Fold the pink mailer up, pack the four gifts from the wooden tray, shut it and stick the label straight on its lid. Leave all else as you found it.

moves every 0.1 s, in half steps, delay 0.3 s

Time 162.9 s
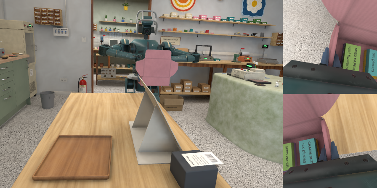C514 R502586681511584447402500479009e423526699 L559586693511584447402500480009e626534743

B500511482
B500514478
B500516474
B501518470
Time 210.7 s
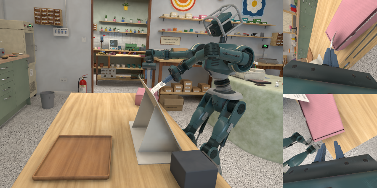C514 R517577669497594465402503518027e561532752 L540573619422556473552583522000e603512564

R486494478494492503500 L453502543486516512500e485512544
L482500513
R500500500
hold
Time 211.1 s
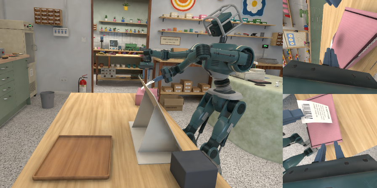C514 R512576662497592460400500508027e557533746 L525574635411542481543590498000e596515581

hold
hold
L500500497
L499500496
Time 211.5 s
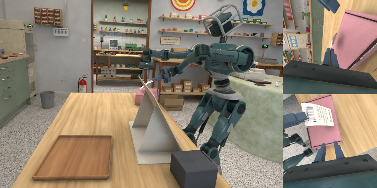C514 R512576662497591459400500507027e557533746 L524574635410541481542591497000e595515583

hold
hold
hold
R498502476 L497520500
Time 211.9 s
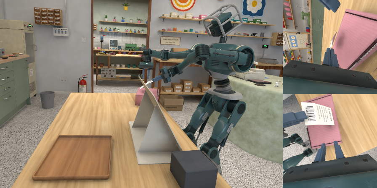C514 R512576662497591460400500508027e557533746 L523574635411541481542591497000e596515583

R496504452 L494538500
R496510441 L500544500
R496512443 L510536498
R498514445 L516532498
R496516446e482502455 L516530498e496512504
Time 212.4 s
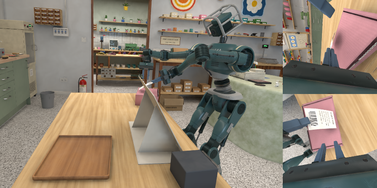C514 R511576657497591459400500507027e554534742 L523578635411541481542591497000e595518583

R496522449 L511528497
R496526452 L508526500
R498532453 L508524500499500499500
R497532458 L507520501e503526494
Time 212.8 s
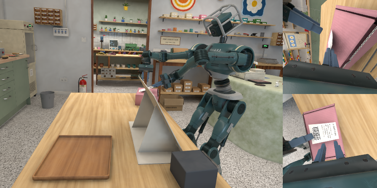C514 R510579645497592460400500508027e550535732 L525586634411541481542591497000e595523584

R500522475 Le503520491
hold
R500500500 L500500500
hold
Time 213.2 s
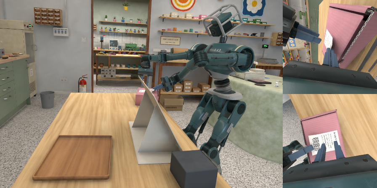C514 R510586635497591460400500507027e548538723 L527591634411541481542591496000e595527584

hold
hold
R499522501501500501500
R499540501
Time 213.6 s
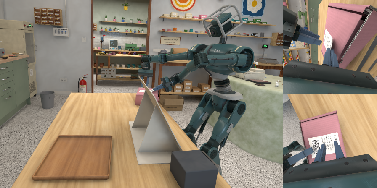C514 R510587633497591460400500508027e548539722 L527591634411541481542591496000e595528584

R500542500
R500532500
R500520500
R499518501 L500498500500500500514
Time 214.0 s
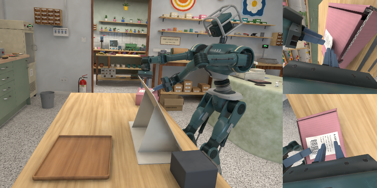C514 R509591634496592460400499508027e548541722 L527591634411541481542591496000e595528584

R499518501 L500498500501500501509
hold
L503500500500500500500
L500500500500500500503
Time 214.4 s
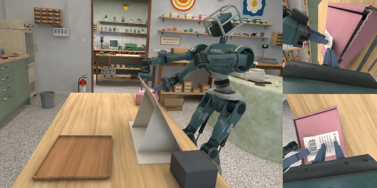C514 R509593633496591459400499508027e549542722 L527592634411541481543590496001e595528584

L501500501
L509500503
L526492505
R500514503 L540482508
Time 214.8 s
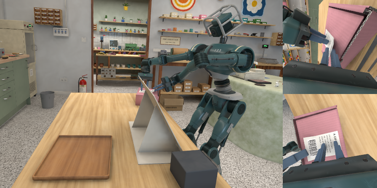C514 R509594633495591460400498508027e549542722 L528591634411541481542591497011e595528583

R500500503 L543474511e500478497
R506484503 L540470511
R531482500 L536466509
R556488493 L531462505
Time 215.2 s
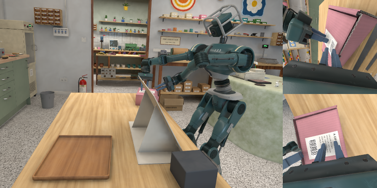C514 R509594633495591460400498508027e549542722 L533589636411541482542591497011e595527582

R554502496e503496517 L521464501
R538510498 L511468491
R518520498 L508474477
R507526498 L509476464
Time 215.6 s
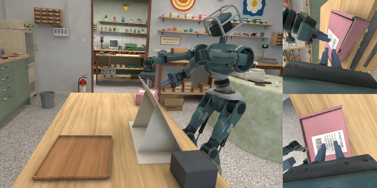C514 R516591633496592460400499508027e549541724 L541581637411541482542591497011e595522581

R501520499 L511482452e518474459
L509486448
L504494465
hold
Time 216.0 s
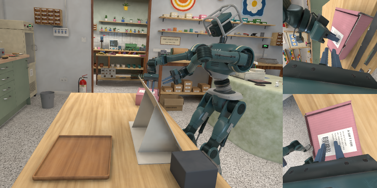C514 R521594633496591460400499508027e550542726 L543575633411541482542591497011e597517576

R500516500
hold
hold
hold
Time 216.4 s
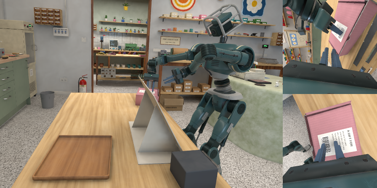C514 R521594633495591460400498508027e550542726 L545573626411541482542591497011e600514570

L497502500
hold
L497502500
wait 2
R500492500 L504494487499500499510
R500466500 L508486474499500499519
R500430497 L514480469
R501412504500500500513 L517482471501500501521
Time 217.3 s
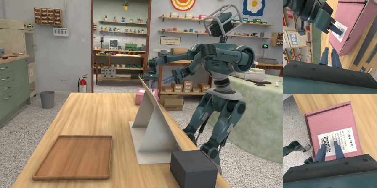C514 R521594633495591460400498508027e550542726 L545573626411541481542591497011e600514570

R500420523 L514484471
R499438547501500499518 L511486472500500500512
R497452578 L512484473e519478480
R500462606499500499512 L512482473500500500511e522478474
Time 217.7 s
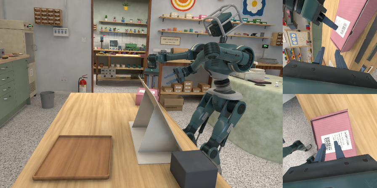C514 R521582633496592460400499508032e549537726 L547570620411541481542591497038e604511564

R499474636 L512484470e525484471
R499486641 L511486472
R500496592 L507492484
R499500533
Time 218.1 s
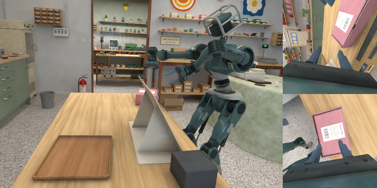C514 R521570649496592460400499508059e553532739 L550566614411541482542591497059e608507558

hold
hold
L500500500
hold
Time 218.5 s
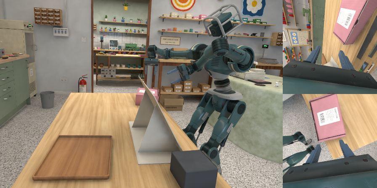C514 R521568669496591459400499508061e562530754 L551564610411541482542591497061e611505555

L501500499
R500500500
hold
hold
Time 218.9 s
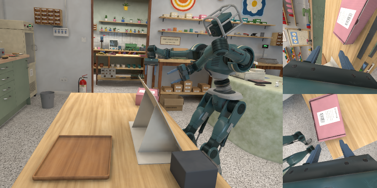C514 R521568668496591460400500508061e562530754 L551564610411541482542591497061e611505555

hold
hold
hold
hold
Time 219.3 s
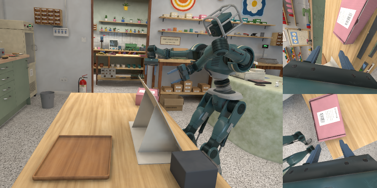C514 R521568668496591460400500508061e562530754 L552564610411541482542591497061e611505555

done
